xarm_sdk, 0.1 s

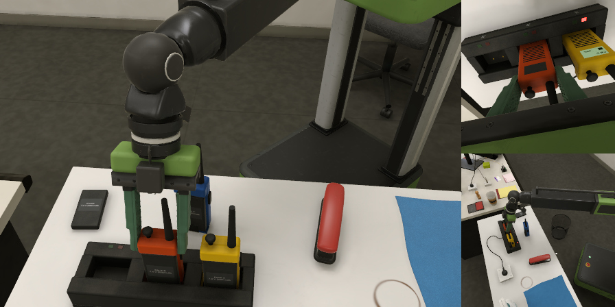R 905 310 925, 25 25 -93, -71 71 0, 56. Camera 1072 664 1453, -47 -56 -68, -76 64 1
arm.set_servo_cartesian([904.6, 310.3, 924.9, 179.9, 21.0, -135.1])
arm.set_gripper_position(431)

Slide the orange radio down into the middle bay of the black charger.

arm.set_servo_cartesian([904.6, 310.4, 920.7, 179.9, 21.0, -135.1])
arm.set_gripper_position(354)
